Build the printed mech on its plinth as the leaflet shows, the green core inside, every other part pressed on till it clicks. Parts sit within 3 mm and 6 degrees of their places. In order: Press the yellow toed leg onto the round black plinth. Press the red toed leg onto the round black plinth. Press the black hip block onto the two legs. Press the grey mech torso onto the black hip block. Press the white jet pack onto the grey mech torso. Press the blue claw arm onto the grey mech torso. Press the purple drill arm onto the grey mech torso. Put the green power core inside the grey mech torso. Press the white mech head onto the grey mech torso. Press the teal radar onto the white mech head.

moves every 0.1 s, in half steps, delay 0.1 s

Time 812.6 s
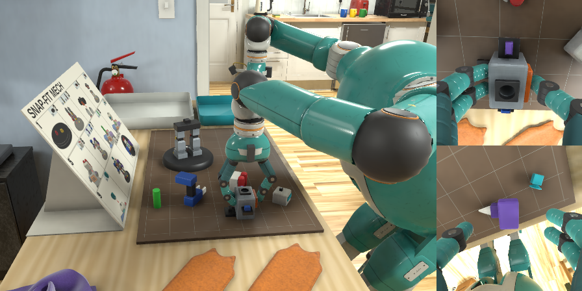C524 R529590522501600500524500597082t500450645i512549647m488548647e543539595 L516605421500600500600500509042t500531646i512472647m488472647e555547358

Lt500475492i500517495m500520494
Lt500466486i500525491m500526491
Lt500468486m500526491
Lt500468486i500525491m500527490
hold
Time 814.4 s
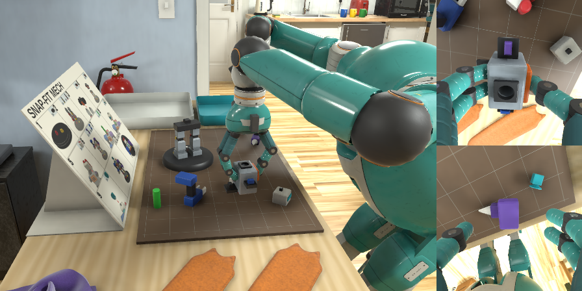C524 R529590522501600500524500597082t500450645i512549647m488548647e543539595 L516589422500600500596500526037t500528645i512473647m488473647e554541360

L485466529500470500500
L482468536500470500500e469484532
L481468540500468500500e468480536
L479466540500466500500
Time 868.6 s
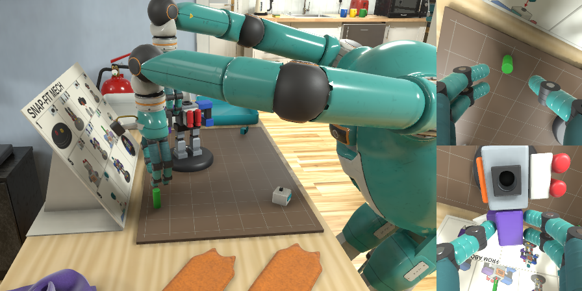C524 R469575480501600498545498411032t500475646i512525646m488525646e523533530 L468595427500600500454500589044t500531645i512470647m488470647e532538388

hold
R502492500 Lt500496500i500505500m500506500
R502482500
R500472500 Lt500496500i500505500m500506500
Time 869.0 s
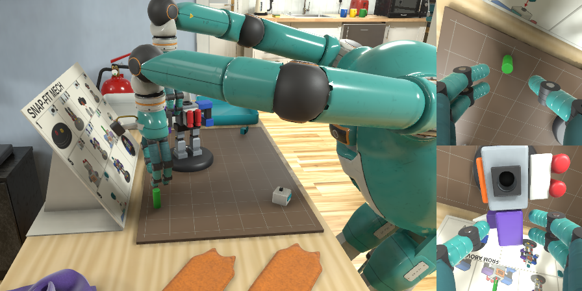C524 R469575480501600498545498411044t500469646i512530646m488530646e523532529 L468595427500600500454500589042t500530645i512471647m488471647e532538388

R500468500 Lt500496501i500505500m500505500
R500464502 Lt500500501i500501500m500501500
R503464504 Lt500494498i500505498m500506498
R507464507 Lt500497500i500501500m500501500
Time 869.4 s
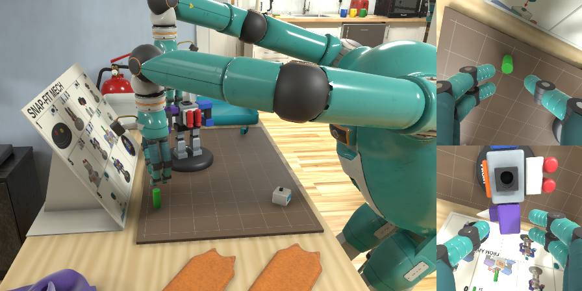C524 R469568480501600498545498411044t500469646i512530646m488530646e524529527 L468595427500600500454500589032t500526646i512477647m488477647e532538388

R512470512 Lt500494498i500504499m500505499
R520480521 Lt500491497i500507498m500507498
R528492532500498500500 Lt500501500i500500501m500499500
R535500540500494500500 Lm500496501
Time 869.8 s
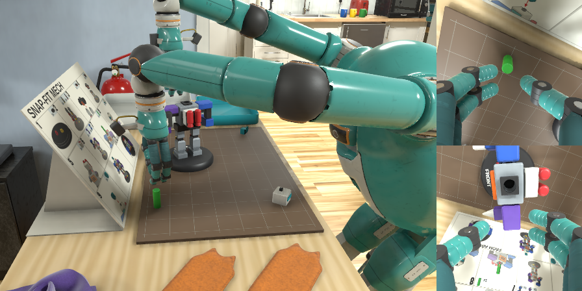C524 R472561482501600498545498411044t500469646i512530646m488530646e525526531 L468595427500600500454500589021t500519644i512481645m488482646e532538388

R542504545500492500500e503494587
R544506545500492500500 Li500498500
R547506547500490498500 Lt500501501
R547504549500488498500
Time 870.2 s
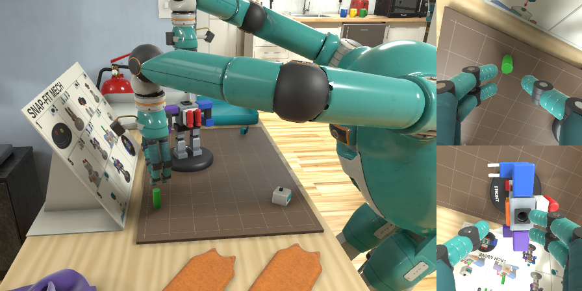C524 R481562491500600498550499413044t500469646i512530646m488530646e525525549 L468595427500600500454500589027t500523645i512479647m488478647e532538388

R547504551500488498500
R549506550500488500500
R549508550502488500500
R547518549502488498500
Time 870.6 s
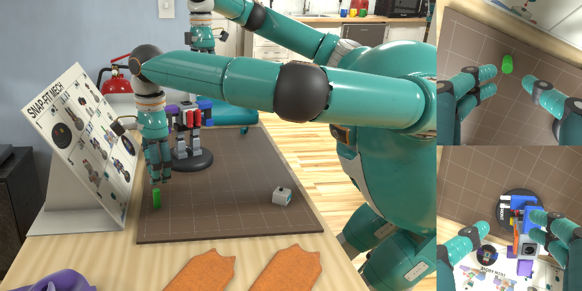C524 R491563502500600498557498418044t500469646i512530646m488530646e529525565 L468595427500600500454500589028t500523646i512478646m488478647e532538388

R543526547500488498500
R540532546500488500500
R540536544500488500500
R540538542500486498500
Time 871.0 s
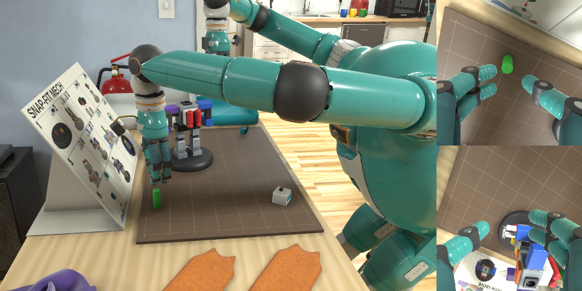C524 R501568513500600499565499424044t500469646i512530646m488530646e534528578 L468595427500600500454500589028t500523646i512478646m488478647e532538388

R540540542502486498500
R540540542502488500500 L500502500
R538538542500488500500 L498506500
R535536540500486500500 L498510500498500500500
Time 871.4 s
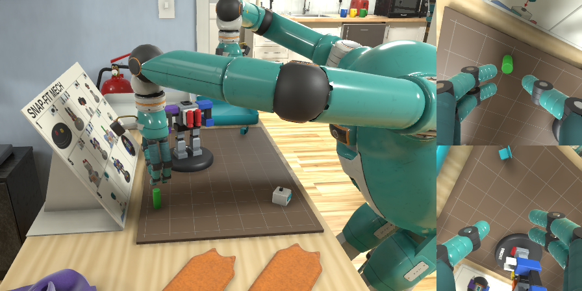C524 R510577522500600499572499430044t500469646i512530646m488530646e540532589 L468595427500600500454500589028t500523646i512478646m488478647e532538388

R533536539500486500500 L500512500
R532534535500488498500 L500514500498498498500
R532530533502488498500 L500516498498498498500
R529530529502488500500 L500518500498500498500
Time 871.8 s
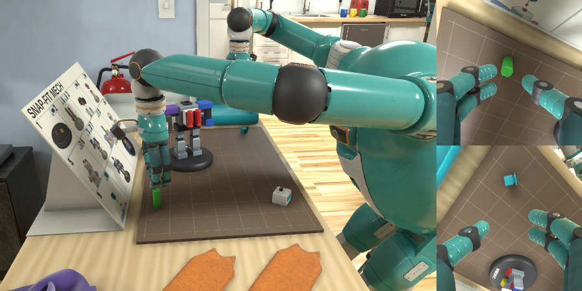C524 R517585530500600499578499438044t500469646i512530646m488530646e547535598 L467597427500600499453501588028t500523646i512478646m488478647e531539389

R522532523500490500500 L500520500
R515534516500490500500 L500518500
R510536510500490500500 L500516500
R505534507500490500500e507504505 L498514498498500500500
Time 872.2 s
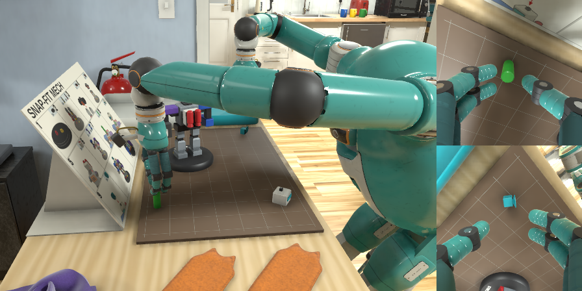C524 R522592535500600500583500445044t500469646i512530646m488530646e553537603 L468601426501600498453503588028t500523646i512478646m488478647e531541389

R503532504500492500500 L498514498
R500526502 L498512500
R500522500500498500500 L500508500
R500512500 L500504500
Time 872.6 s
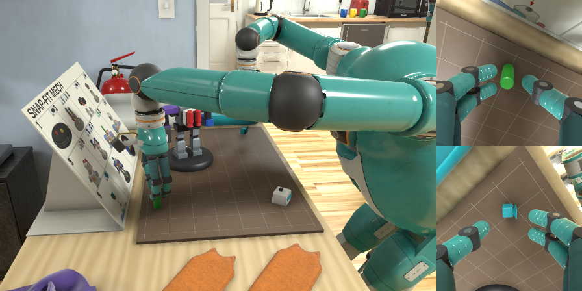C524 R523599536500600500586500449044t500469646i512530646m488530646e554538605 L467604426501600497453503588028t500523646i512478646m488478647e530542389

hold
hold
hold
Lt500495500i500504500m500505500
L502500502
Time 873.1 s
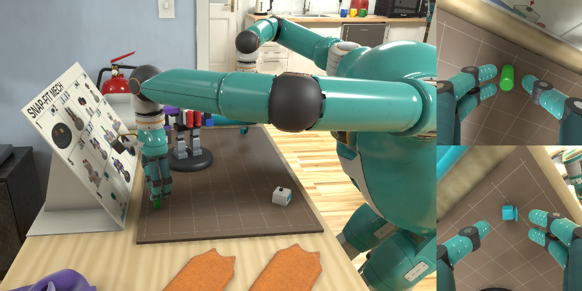C524 R523600536500600500587500450044t500469646i512530646m488530646e554539605 L467605426501600497453503588028t500523646i512478646m488478647e530543389

Lt500495500i500504500m500505500
Lt500495500i500505500m500505500
Lt500495500m500505500
Lt500495500i500504500m500505500
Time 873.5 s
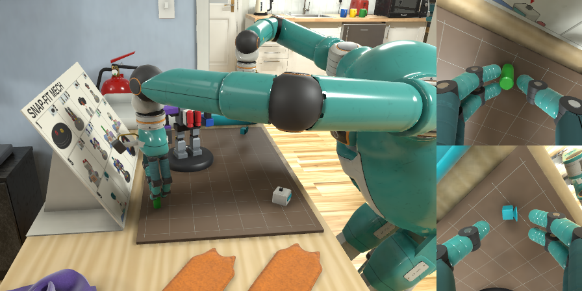C524 R523600536500600500587500450044t500469646i512530646m488530646e554539605 L467605427501600497453503588015t500516646i512484646m488484647e530543389

Lt500495500i500505500m500505500
Lt500495500m500505500
Lt500499500i500505500m500501500
Lt500497499i500501500m500502499
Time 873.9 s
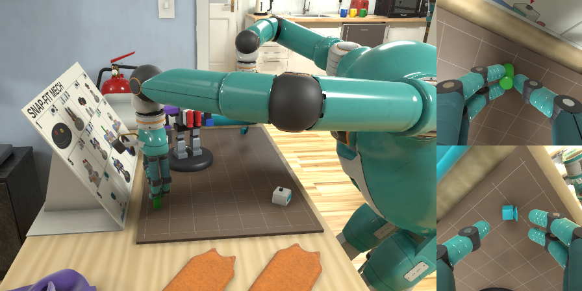C524 R523600536500600500587500450044t500469646i512530646m488530646e554539605 L467604427501600497453503588008t500512646i512487647m488488647e530543389

Lt500494497i500503498m500505498
Lt500493497
Lt500495497m500504498
Lt500495498i500504499m500505498
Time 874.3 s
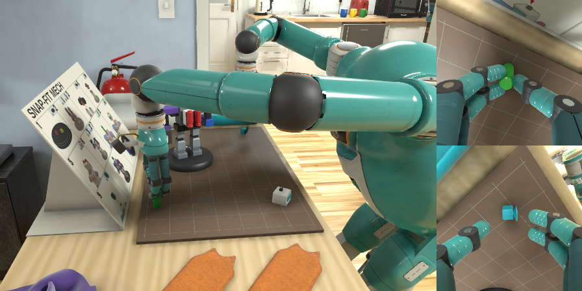C524 R523600536500600500587500450044t500469646i512530646m488530646e554539605 L467604427501600497453503588006t500512646i512488646m488488647e530543389

hold
hold
Lt500494498
hold
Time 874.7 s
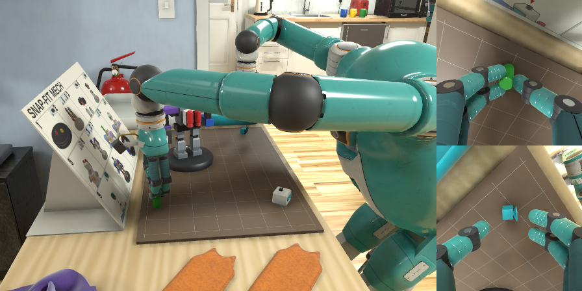C524 R523600536500600500587500450044t500469646i512530646m488530646e554539605 L467605427501600497453503588006t500512645i512488646m488489647e530543389

hold
L500492500e502486502
L502484500e504486499
R500500500 L500476500m500506498e500490502
L500476500i500504498e500492502
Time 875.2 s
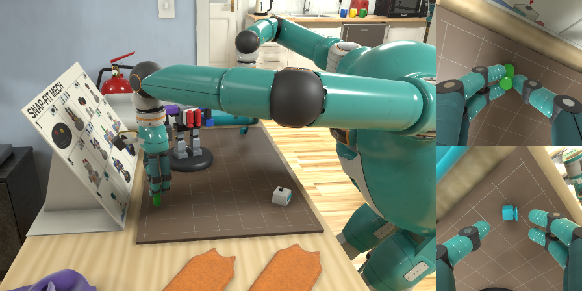C524 R523600536500600500587500450044t500469646i512530646m488530646e554539605 L468602427501600497453503588006t500512645i512488647m488489647e531541389

L500474502e499490504
L500470502t500493497e501486504
L501464504e501484506
L501464506i500504499e499484508
